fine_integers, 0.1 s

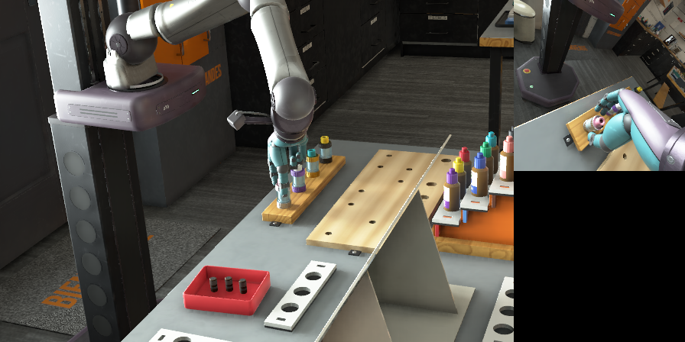R 510 -160 66, -1 -3 -100, -59 81 -2, 42, tips 15 18 124, 23 75 125, 6 75 125, -10 40 66, -21 39 59. Base. Camera 1266 -1505 733, -48 79 -38, 87 49 -8
51002,-16006,6583,9693,-29737,346,4229,1501,1811,12423,2345,7533,12515,633,7548,12489,-1013,4016,6623,-2114,3920,5935,0,0,0

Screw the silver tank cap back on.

51044,-15952,6620,18737,-25040,465,4225,1507,1821,12425,2343,7527,12517,629,7612,12484,-1026,4042,6565,-2157,3950,5906,10,-3,2
